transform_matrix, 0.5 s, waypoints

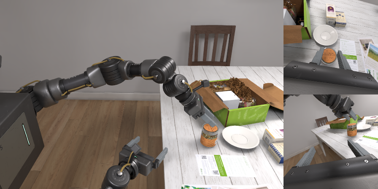R 589 77 87, 49 87 -9, 87 -49 0, 106. L 829 197 121, 73 -6 -69, -8 -100 0, 44. Camera 588 -562 665, -4 87 -50, 100 4 -1
right matrix: 0.048 0.871 0.489 0.589 0.078 -0.492 0.867 0.077 0.996 -0.004 -0.091 0.087; gripper: 0.106
left matrix: 0.684 -0.084 0.725 0.829 -0.060 -0.996 -0.059 0.197 0.727 -0.003 -0.686 0.121; gripper: 0.044

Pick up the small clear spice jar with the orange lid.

right matrix: 0.049 0.871 0.489 0.589 0.077 -0.492 0.867 0.077 0.996 -0.004 -0.091 0.087; gripper: 0.105
left matrix: 0.683 -0.084 0.726 0.829 -0.059 -0.996 -0.060 0.197 0.728 -0.002 -0.685 0.121; gripper: 0.084
